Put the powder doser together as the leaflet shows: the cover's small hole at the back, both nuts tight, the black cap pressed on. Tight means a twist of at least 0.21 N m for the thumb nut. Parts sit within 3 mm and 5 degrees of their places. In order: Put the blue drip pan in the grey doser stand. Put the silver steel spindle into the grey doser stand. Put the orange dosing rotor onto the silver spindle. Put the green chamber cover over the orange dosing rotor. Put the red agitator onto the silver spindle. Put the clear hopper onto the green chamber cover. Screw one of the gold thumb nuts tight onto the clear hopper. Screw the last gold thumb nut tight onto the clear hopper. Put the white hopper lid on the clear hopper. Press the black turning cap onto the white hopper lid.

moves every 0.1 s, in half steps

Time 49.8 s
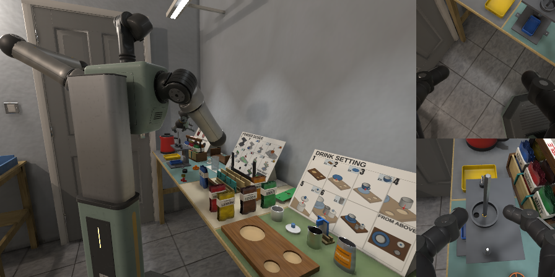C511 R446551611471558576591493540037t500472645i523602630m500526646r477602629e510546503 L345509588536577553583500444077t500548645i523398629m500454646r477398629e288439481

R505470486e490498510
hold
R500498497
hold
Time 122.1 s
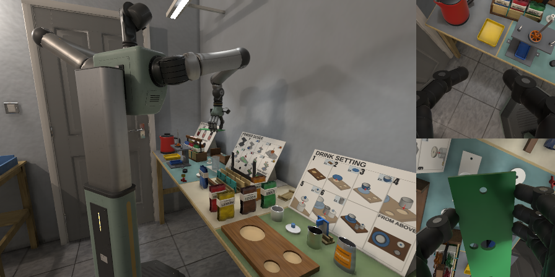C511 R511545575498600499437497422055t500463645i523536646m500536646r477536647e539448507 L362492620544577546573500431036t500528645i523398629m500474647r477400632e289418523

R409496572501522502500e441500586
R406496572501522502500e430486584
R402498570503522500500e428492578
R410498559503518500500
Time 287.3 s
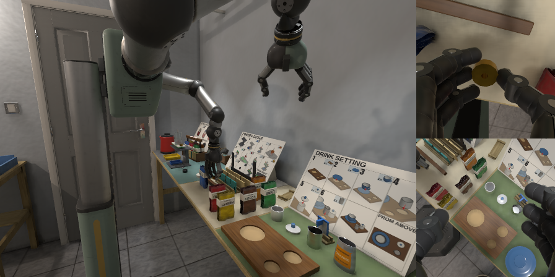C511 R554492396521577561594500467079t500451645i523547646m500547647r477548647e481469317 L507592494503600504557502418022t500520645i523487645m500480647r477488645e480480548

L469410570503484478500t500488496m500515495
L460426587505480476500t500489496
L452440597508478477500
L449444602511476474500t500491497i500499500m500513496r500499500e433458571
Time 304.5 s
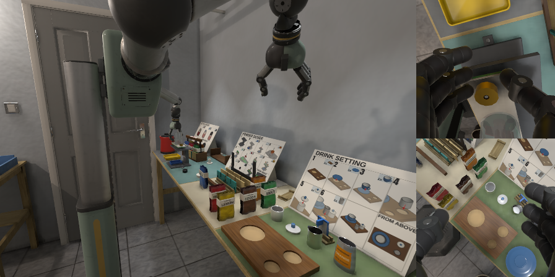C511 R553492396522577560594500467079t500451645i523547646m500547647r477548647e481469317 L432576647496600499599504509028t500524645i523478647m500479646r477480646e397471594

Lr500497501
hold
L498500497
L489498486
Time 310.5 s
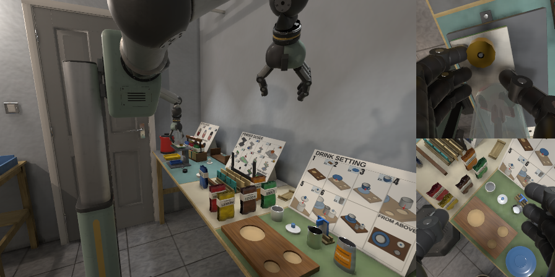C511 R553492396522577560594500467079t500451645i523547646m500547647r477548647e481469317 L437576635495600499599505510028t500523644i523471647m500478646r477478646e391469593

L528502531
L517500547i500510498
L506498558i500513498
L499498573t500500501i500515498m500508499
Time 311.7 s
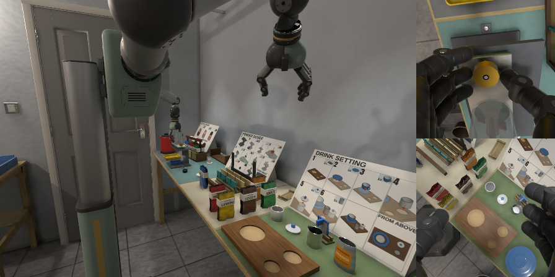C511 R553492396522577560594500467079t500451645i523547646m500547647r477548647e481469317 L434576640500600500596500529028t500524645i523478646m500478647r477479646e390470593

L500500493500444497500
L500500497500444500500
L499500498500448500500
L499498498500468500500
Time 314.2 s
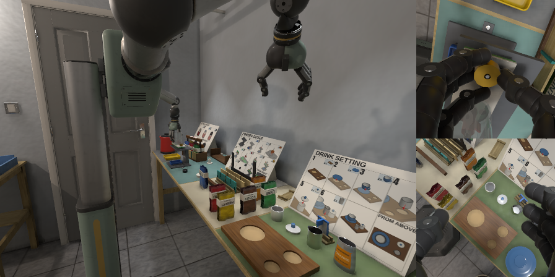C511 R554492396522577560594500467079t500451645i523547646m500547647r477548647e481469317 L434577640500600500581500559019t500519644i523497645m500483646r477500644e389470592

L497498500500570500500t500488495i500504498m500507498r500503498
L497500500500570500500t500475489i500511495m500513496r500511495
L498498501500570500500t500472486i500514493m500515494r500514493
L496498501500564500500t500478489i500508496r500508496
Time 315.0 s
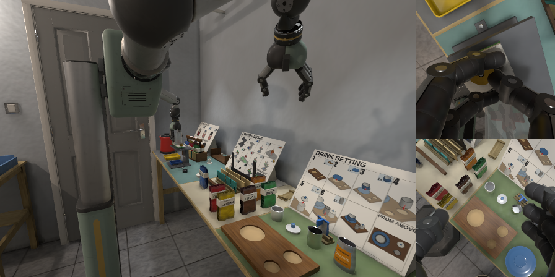C511 R554492396522577560594500467079t500451645i523547646m500547647r477548647e481469317 L435576639501600500600499491014t500511641i523510640m500480647r477511640e389470593

L489500506t500484493m500516495
L490500507t500496499i500499501m500505499r500499501
L493498508t500502501i500498501m500500499r500497501
Lt500501500i500497501m500499500
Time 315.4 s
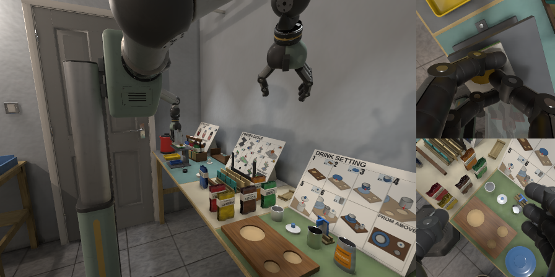C511 R554492396521577560594500467079t500451645i523547646m500547647r477548647e481469317 L435576639500600499600500491015t500512642i523510640m500479648r477512640e389470593

Lt500500499i500497501r500497500
Lt500500499i500497501m500499500r500497500
L494500505501496502500t500501499i500495501m500498500r500496501
Lt500506500i500486503m500494499r500488503
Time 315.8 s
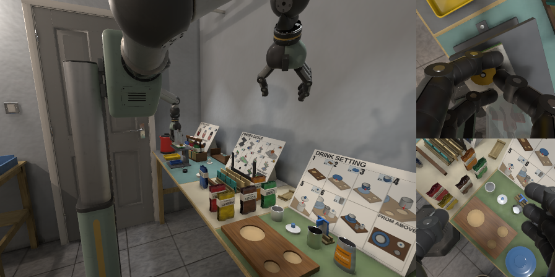C511 R554492396521577560594500467079t500451645i523547646m500547647r477548647e481469317 L435576640500600499600500491022t500517643i523507640m500477648r477508640e390470593

Lt500511501i500482504m500492499r500482504
Lt500513501i500474505m500495499r500478504
Lt500511501i500472504m500499500r500480504
Lt500503501i500485502m500502500r500486502
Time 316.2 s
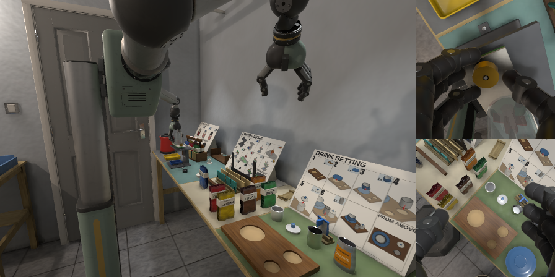C511 R554492396521577560594500467079t500451645i523547646m500547647r477548647e481469317 L434576641500600500600500493040t500529644i523482645m500471647r477486645e390470593

L500498497500496500500t500499501i500496501m500503500r500492501
L502498499501480504500t500496501m500503500
L499498498500468507500t500496500m500503500
L486498495499476506500t500496500m500504500
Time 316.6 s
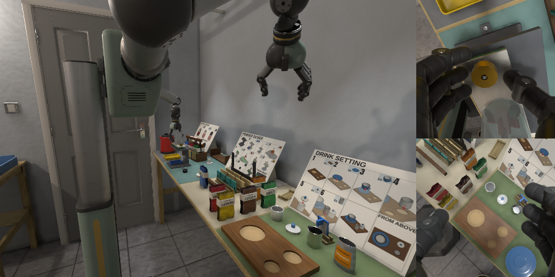C511 R554492396522577560594500467079t500451645i523547646m500547647r477548647e481469317 L434576640497600500600503506035t500527645i523477646m500474647r477478646e392470593

L476498491
L485498479
L502500466t500497500
L524500472
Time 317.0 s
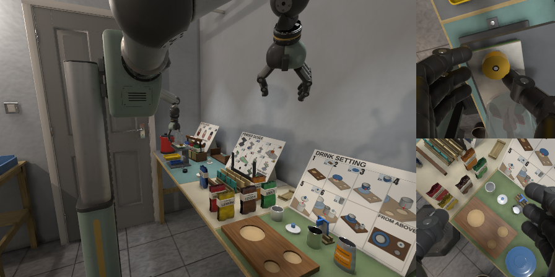C511 R553492396522577560594500467079t500451645i523547646m500547647r477548647e481469317 L432576636496600499599504510031t500526645i523477646m500477647r477478646e388470592

L542502489
L541502512e553494508
L530502530e554494505
L517502550502502499500t500501500e548504502
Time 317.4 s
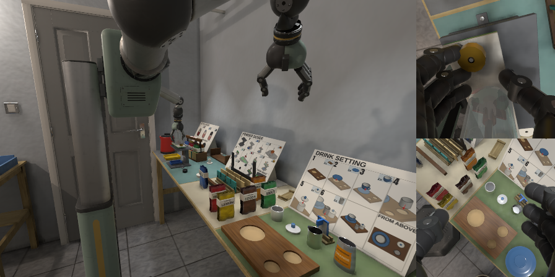C511 R554492396522577561594500467079t500451645i523547646m500547647r477548647e482469317 L438576637495600498599505511030t500523645i523467648m500476647r477478646e396469593

L507500560t500501500i500512498
L499498576i500514498m500508499
L491502559i500506499m500517497
L477498539i500501500m500517496
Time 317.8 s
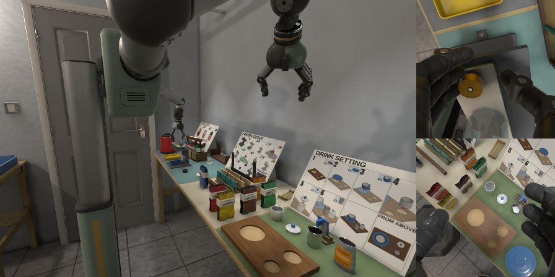C511 R554492395522577561594500467079t500451645i523547646m500547647r477548647e481469317 L437576647495600499599505511032t500524645i523479646m500474647r477466648e404471594

L466498498i500498500m500506499r500514498
L464496475m500499500r500512498
L473494463m500497501r500505499
L484494457r500499500
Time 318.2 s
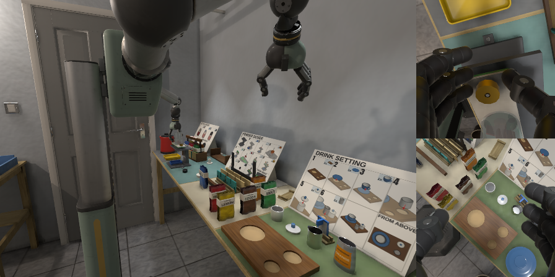C511 R554492397522577560594500467079t500451645i523547646m500547647r477548647e481469317 L432576645496600500599504510031t500528646i523478646m500479646r477480646e394470593

L491498454
L502500456t500496499
L508500457t500493498
L526502471t500496499
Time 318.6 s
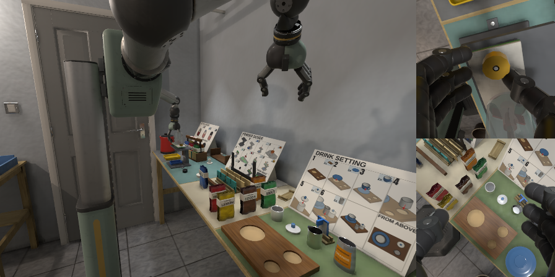C511 R554492396522577560594500467079t500451645i523547646m500547647r477548647e481469317 L432576636496600500599504510030t500526645i523477646m500478646r477478646e388469592

L542502489t500498500
L541500512
L529500533t500501501
L517502550i500507499
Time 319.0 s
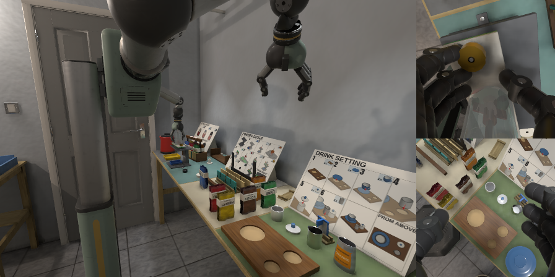C511 R553492396522577561594500467079t500451645i523547646m500547647r477548647e482469317 L439576637495600499599505510030t500524645i523468648m500476647r477478646e396470593

L505500561i500512498
L499498576i500514498m500507499
L491502562i500506499m500517497
L475498541i500500501m500517497
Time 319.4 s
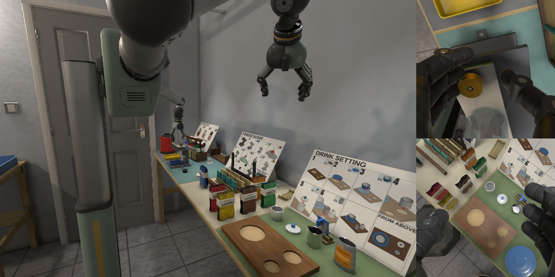C511 R553492395522577561594500467079t500451645i523547646m500547647r477548647e482469317 L437576647495600499599505511033t500524645i523480646m500474647r477466648e404472594

L466498498i500498501m500506499r500514498
L464496472i500498500m500499500r500511498
L471494461r500505500
L484494457r500499500
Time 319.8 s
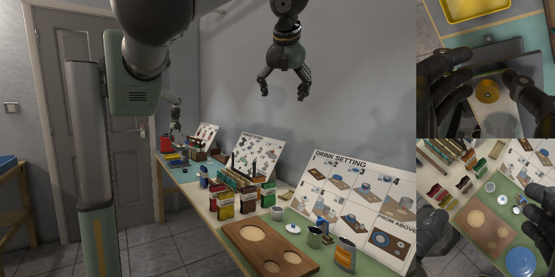C511 R553492397522577560594500467079t500451645i523547646m500547647r477548647e481469317 L432576645496600500599504510032t500528646i523478646m500479646r477480646e394470593

L491498454t500496499
L504502455
L506502458t500494498
L526502471t500495499
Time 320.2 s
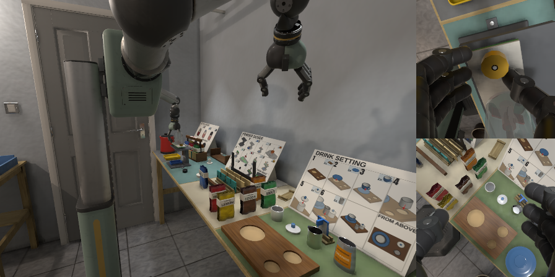C511 R554492396521577560594500467079t500451645i523547646m500547647r477548647e481469317 L432576636496600500599504510030t500526645i523478646m500478646r477478646e387470592

L540502490t500498499e540494508
L539500513
L529500533t500501501
L517500547i500508499
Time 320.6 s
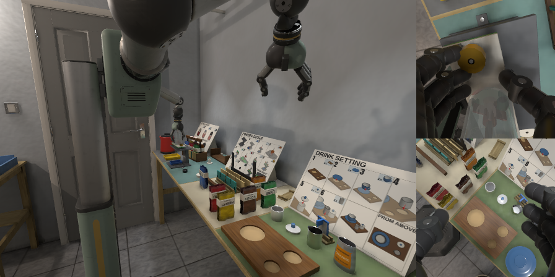C511 R553492396522577560594500467079t500451645i523547646m500547647r477548647e482469317 L438576637495600499599505510030t500523644i523469648m500475647r477478646e396469593

L507498560i500511498m500502500
L499498576i500513498m500507499
L491502562i500506499m500517497
L475500541i500501500m500518497r500506499
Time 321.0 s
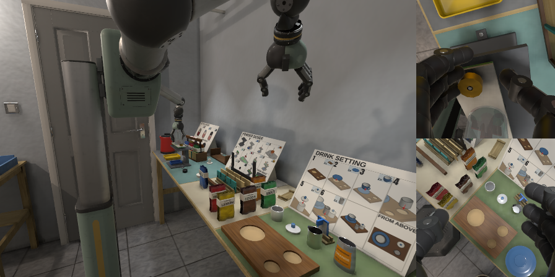C511 R553492395522577561594500467079t500451645i523547646m500547647r477548647e482469317 L437576647495600499599505511033t500524645i523479646m500474647r477466648e404471594

L467500499i500498501m500507499r500514498
L476496471m500500501r500511498
L492494456502496499500m500497501r500504499
L501494457501480494500i500499500r500501500
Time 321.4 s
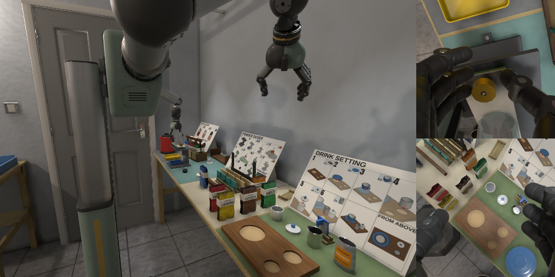C511 R553492397522577560594500467079t500451645i523547646m500547647r477548647e481469317 L434576645496600500599504511028t500525645i523478647m500479647r477479646e395470593

L503496470501462492500m500498500r500499501
L501500484501450494500
L501500494500444497500r500499500
L499500498500444500500
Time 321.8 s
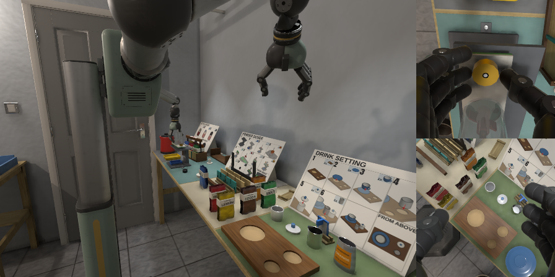C511 R554492396522577560594500467079t500451645i523547646m500547647r477548647e481469317 L434576640500600500590500544029t500524645i523477647m500478647r477478647e389470592

L498500497500448500500
L500498497500468500500
L498498497500490500500
hold
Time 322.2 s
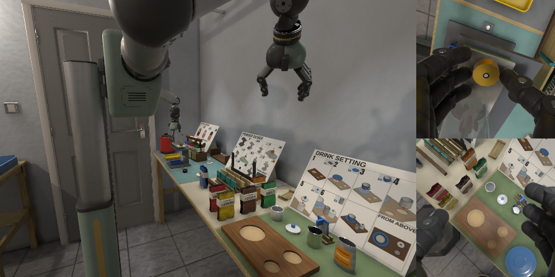C511 R554492396522577560594500467079t500451645i523547646m500547647r477548647e481469317 L434576640500600500576500565029t500524645i523477647m500478647r477478647e389470592

hold
hold
L500500500t500497500i500502500m500502500r500502500
Lt500494500i500506500m500505500r500505500
L500498500m500505500
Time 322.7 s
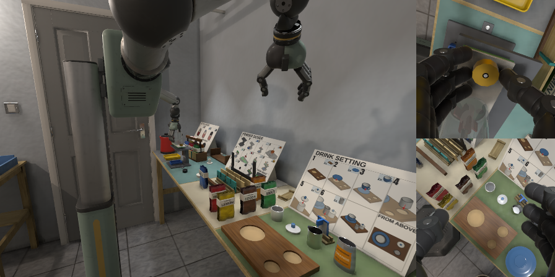C511 R554492396522577560594500467079t500451645i523547646m500547647r477548647e481469317 L434576640500600500576500565026t500522645i523479647m500479647r477479647e389470592

L499498498500498500500t500494500i500506500m500506500r500505500
L499500498t500499500i500506500m500501500r500505500
Lt500500499i500506500r500505500
Li500506500m500500499r500505500
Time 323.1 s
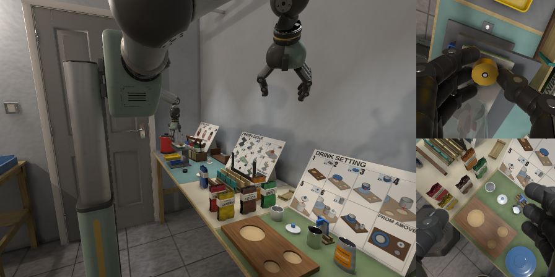C511 R554492396522577560594500467079t500451645i523547646m500547647r477548647e481469317 L435576640500600500576500566021t500520645i523486647m500481647r477485647e389470592

Li500506499r500505500
Li500506500r500505500
Li500506500r500505500
Lr500505500
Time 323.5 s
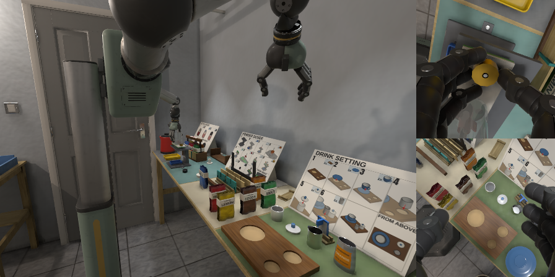C511 R554492396522577560594500467079t500451645i523547646m500547647r477548647e481469317 L434576640500600500575500566024t500521645i523493647m500479647r477491647e389470593

Li500501500m500501500r500501500
Lt500488496i500506497m500507498r500505497
L499498498t500478491i500511495m500513496r500510495
L499498498500498500500t500477490i500511494m500514496r500510495
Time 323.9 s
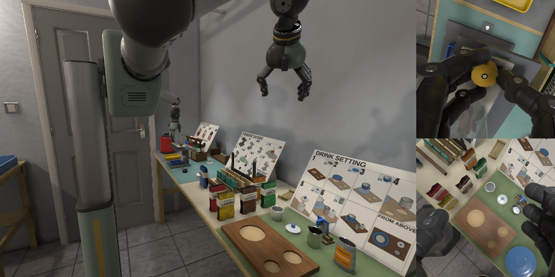C511 R554492396522577560594500467079t500451645i523547646m500547647r477548647e481469317 L435576640500600500576500566018t500517644i523498645m500481646r477497644e390470593

L498498497500504500500t500481491i500507496
L495498494500530500500t500480490i500505497m500515495r500505498
L494498492500556500500t500478489i500505498m500518494r500505498
L492498493500568500500t500478488m500519493
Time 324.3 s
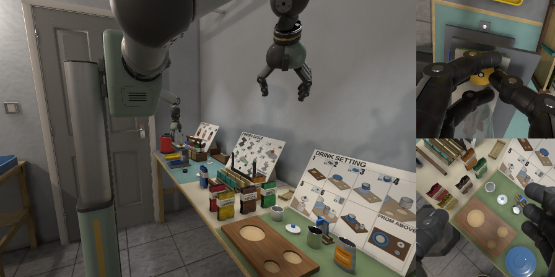C511 R554492396522577560594500467079t500451645i523547646m500547647r477548647e481469317 L436576640500600500588500548015t500512642i523507640m500479647r477505641e389470593

L489500496500570500500t500478488m500520493r500503499
L488500497498568501500t500478488i500500501m500522492e504490499
L486500501500562500500i500498502m500523491
L486502508501540502500i500497503m500524491r500502500
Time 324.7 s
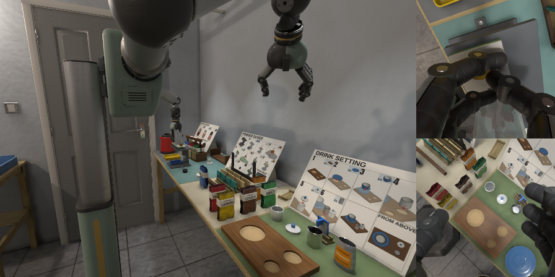C511 R554492395522577561594500467079t500451645i523547646m500547647r477548647e481469317 L436576638501600499600499500013t500509642i523511639m500478648r477508640e390469593

hold
L487502512
Li500502500m500519493r500502499
Lt500493497i500499500r500501499
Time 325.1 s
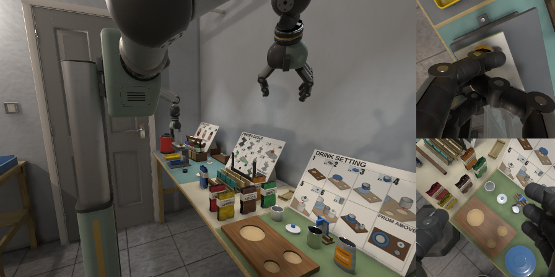C511 R554492394522576561594500467079t500451645i523547646m500547647r477548647e481469317 L435573637500600500600500495000t500494632i523510641m500489644r477509640e389468592

Lt500504504i500492502m500506498r500493502
L482520513t500520511i500479505m500494501r500478506
Lt500529513i500468506m500486503r500472506
L482518509502500499500m500484504
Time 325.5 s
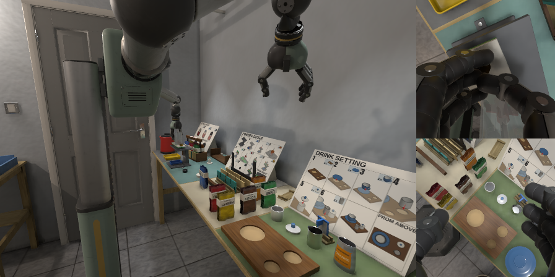C511 R554492396521577561594500467079t500451645i523547646m500547647r477548647e482469317 L436574639500600500600500494000t500506637i523498642m500490642r477492645e390468593

L484514509t500521507i500477504m500480505r500482501
Lt500511501i500475506m500477507r500489501
Lt500506500i500473506m500475507
Lt500503500i500489502m500474507
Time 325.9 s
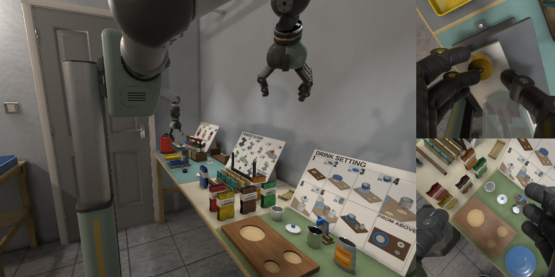C511 R554492396521577561594500467079t500451645i523547646m500547647r477548647e481469317 L435574640501600500600499494021t500526645i523472647m500487641r477475647e389468593

L489512506i500501500m500471507
L488512507m500469507
Li500505499m500468507
L485510506498498501500m500467507
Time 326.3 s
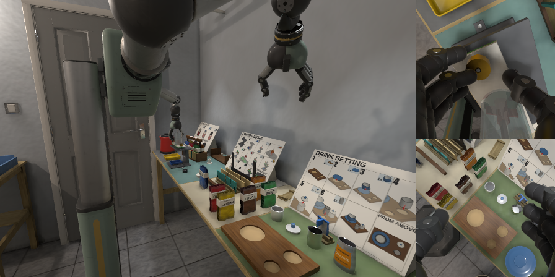C511 R554492395521577561594500467079t500451645i523547646m500547647r477548647e481469317 L436574640501600500600499494027t500527645i523473647m500483642r477474647e390468593

L485502506498496501500m500466507
L484492505500492500500m500466506
L488482504500488500500m500489502
L497472502502488499500m500515499
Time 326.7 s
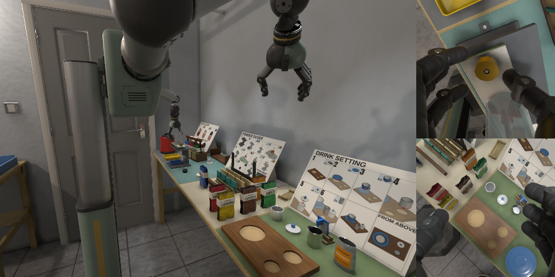C511 R553492397521577560594500467079t500451645i523547646m500547647r477548647e481469317 L433572641500600500600500500058t500527645i523474646m500451649r477474647e388468592

L502480499m500522498
L500492497500498500500
Lm500508498
hold
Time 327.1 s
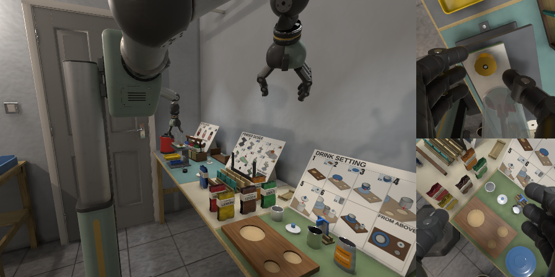C511 R554492396522577560594500467079t500451645i523547646m500547647r477548647e481469317 L434570641500600500600500503037t500527645i523474646m500472647r477474647e388468592

Lm500502499
L499498498
L498502497500488500500t500499500i500499500r500501500
L499508496500464500500t500495499i500501500m500502500r500503500
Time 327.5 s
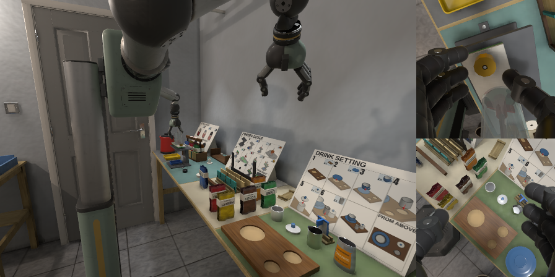C511 R553492396522577560594500467079t500451645i523547646m500547647r477548647e481469317 L434570641500600500600500506036t500527645i523474646m500474646r477474647e388468592

L499516496500446500500t500498500m500501500r500502500
L498520497502438499500t500497499m500501500
L498520497502438499500t500501500i500502500m500501500
L498516497500446500500
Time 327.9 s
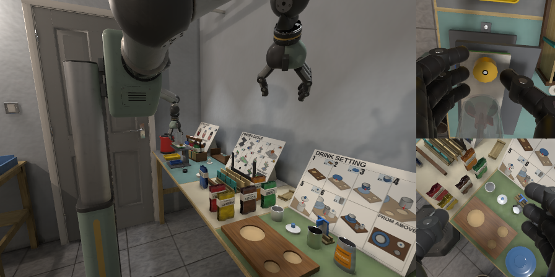C511 R554492396522577560594500467079t500451645i523547646m500547647r477548647e481469317 L434574641500600500588500548032t500525645i523475646m500475646r477476647e388469592

L498510497500460500500
L499506498500478500500
L499502498500490500500
hold
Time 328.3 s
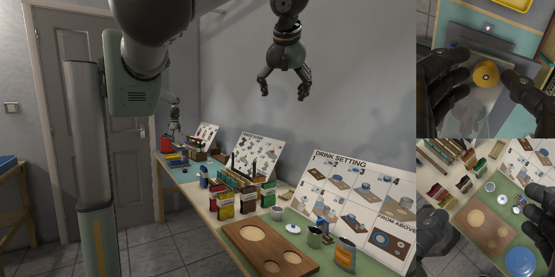C511 R554492396522577560594500467079t500451645i523547646m500547647r477548647e481469317 L434576641500600500576500564032t500525645i523476646m500476646r477476647e389470592

hold
L498500497t500499500i500501500m500501500r500502500
Lt500495500i500504500m500505500r500505500
L498500497r500505500
Li500504500m500505500r500505500
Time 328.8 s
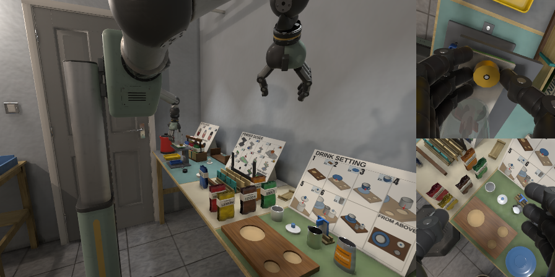C511 R554492396522577560594500467079t500451645i523547646m500547647r477548647e481469317 L434576640500600500576500565026t500523645i523479646m500480646r477480647e389470592

L496500498500498500500t500501500i500504500m500505500r500505500
Li500504500m500501500r500505500
Li500504500m500499500r500505500
L498498497i500504500r500505500
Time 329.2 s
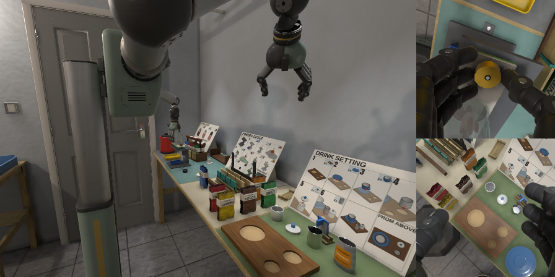C511 R554492396522577560594500467079t500451645i523547646m500547647r477548647e481469317 L434576640500600500575500566026t500524645i523483646m500481647r477485647e389470592

Li500504500r500505500
Li500504501r500506500
Li500504501r500506500
Li500505500r500506500
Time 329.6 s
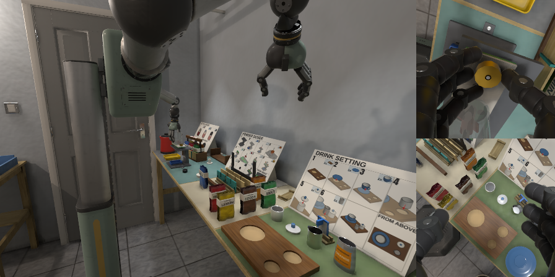C511 R554492396522577560594500467079t500451645i523547646m500547647r477548647e481469317 L434576640500600500575500566027t500525645i523488647m500480647r477492647e388470592

Li500506500
Li500506500
Li500503500
L497500500500502500500t500488496i500505497m500507498r500506497
